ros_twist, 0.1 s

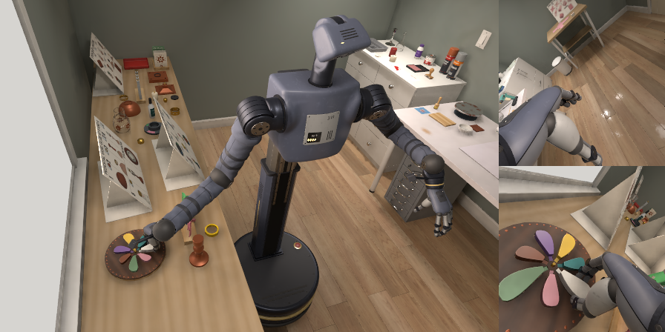R 88 -604 795, 0 -1 -100, -96 -27 0, 29, tips 16 25 124, 24 69 125, 6 69 125, -10 42 57, -22 41 52. L 387 381 972, 0 0 -100, -100 0 0, 96, tips 15 12 123, 21 -106 124, 4 -106 125, -13 -107 122, -28 -104 102. Base. Camera 912 -578 1890, -70 29 -65, 32 94 7

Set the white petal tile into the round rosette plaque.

right_twist: {linear: {x: -0.007, y: 0.002, z: -0.010}, angular: {x: 0.00, y: 0.00, z: 0.00}}
right_gripper: {position: 0.014}
right_thumb: {thumb_x: 0.000, thumb_y: 0.000, thumb_z: 0.000}
right_index: {index_x: 0.000, index_y: 0.000, index_z: 0.000}
right_middle: {middle_x: 0.000, middle_y: 0.000, middle_z: 0.000}
right_ring: {ring_x: 0.000, ring_y: 0.000, ring_z: 0.000}
right_little: {little_x: 0.000, little_y: 0.000, little_z: 0.000}
left_twist: {linear: {x: 0.000, y: 0.000, z: 0.000}, angular: {x: 0.00, y: 0.00, z: 0.00}}
left_gripper: {position: 0.096}
left_thumb: {thumb_x: 0.000, thumb_y: 0.000, thumb_z: 0.000}
left_index: {index_x: 0.000, index_y: 0.000, index_z: 0.000}
left_middle: {middle_x: 0.000, middle_y: 0.000, middle_z: 0.000}
left_ring: {ring_x: 0.000, ring_y: 0.000, ring_z: 0.000}
left_little: {little_x: 0.000, little_y: 0.000, little_z: 0.000}
cmd_vel: {linear: {x: 0.000, y: 0.000}, angular: {z: 0.00}}
